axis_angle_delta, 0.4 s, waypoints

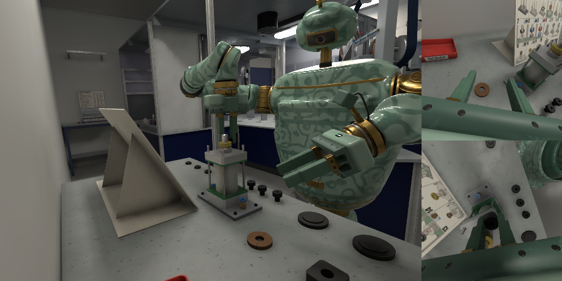R 463 -110 1016, 1 0 -100, -92 38 -1, 22. L 533 111 985, 60 -67 -44, -74 -67 0, 57. Base. Camera 893 317 1125, -64 -74 -18, -75 66 -5

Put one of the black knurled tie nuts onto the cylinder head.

right position: 0.0 0.0 -0.2; rotation: 0.01 0.00 -1.00 12.5; gripper: 3.7
left position: 0.0 0.0 0.0
base: 0.0 0.0 0.0
